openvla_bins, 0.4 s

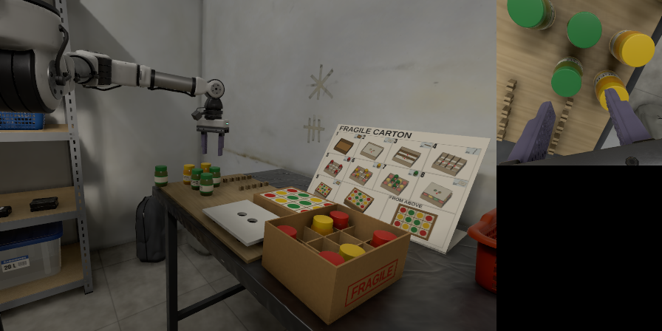R -134 -52 932, -5 97 22, -94 -13 33, 54. Base. Camera 302, 6 -97 -22

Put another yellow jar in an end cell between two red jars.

110 132 155 127 134 129 126 128 128 128
